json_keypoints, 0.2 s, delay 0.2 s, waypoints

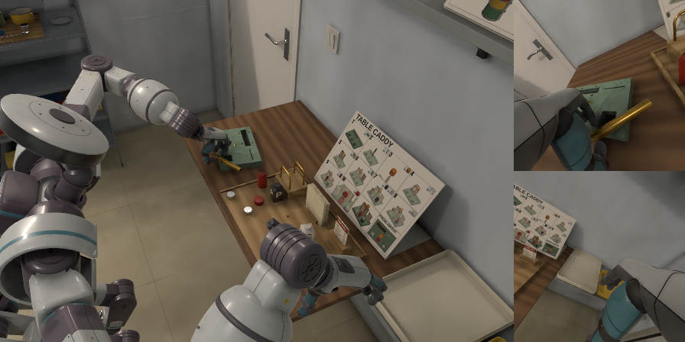R 675 -497 337, 0 0 -100, 100 0 0, 119, tips 21 -13 152, 30 130 154, 6 130 155. L 598 373 27, 0 0 -100, -83 -56 0, 18, tips 24 -31 134, 25 -85 135, 8 -54 93. Camera 386 -908 1122, 21 71 -67, 96 -28 0
{"right": {"points": [675.4, -496.9, 457.4, 605.9, -496.9, 337.4, 744.9, -497.0, 337.3], "thumb": [21.3, -13.5, 151.9], "index": [29.9, 129.6, 153.6], "middle": [5.8, 130.3, 154.5]}, "left": {"points": [597.4, 373.4, 146.7, 581.8, 362.2, 26.8, 613.3, 383.6, 26.7], "thumb": [24.1, -31.3, 133.6], "index": [25.5, -85.1, 134.7], "middle": [8.4, -54.4, 92.9]}}

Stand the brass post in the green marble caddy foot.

{"right": {"points": [675.4, -496.3, 457.0, 605.9, -496.2, 337.1, 744.9, -496.3, 337.0], "thumb": [21.3, -13.4, 152.0]}, "left": {"points": [596.9, 373.5, 144.1, 581.8, 362.1, 24.1, 612.5, 383.1, 24.0], "thumb": [24.0, -31.6, 132.9], "index": [25.5, -85.3, 134.7], "middle": [8.2, -54.4, 92.1]}}
